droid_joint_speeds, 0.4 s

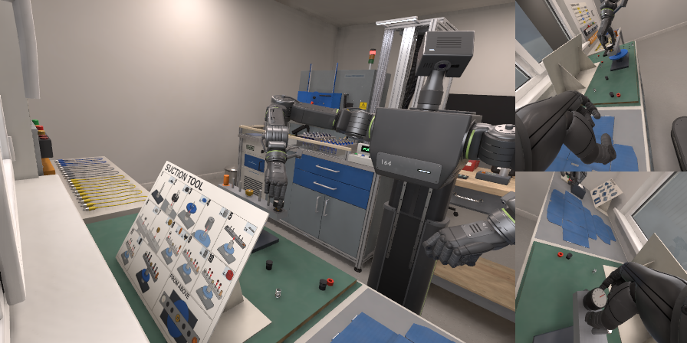R joints 107 61 -119 111 95 -39 -4, 501 -199 980, -1 -2 -100, 64 77 -3, 25, tips 13 14 104, 12 65 105, 6 37 62, -8 33 56, -18 33 50. L joints 67 71 -72 113 107 -57 -17, 440 211 982, -21 -15 -96, -57 82 0, 17, tips 14 -19 90, 14 -60 92, 5 -37 62, -8 -34 55, -18 -33 50. Torso joints 739. Base. Camera 1056 289 1273, -66 -70 -27, -74 67 8

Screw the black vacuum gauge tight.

[-0.12, -0.02, 0.15, -0.10, 0.22, -0.14, -0.45, 0.69, 0.000, 0.000, 0.000, 0.000, 0.000, 0.000, 0.000, 0.000, 0.000, 0.000, 0.000, 0.000, 0.000, 0.000, 0.000, 0.00, 0.00, 0.00, 0.01, 0.00, 0.00, 0.00, 0.79, 0.000, 0.000, 0.000, 0.000, 0.000, 0.000, 0.000, 0.000, 0.000, 0.000, 0.000, 0.000, 0.000, 0.000, 0.000, 0.000, 0.000, 0.000, 0.000]
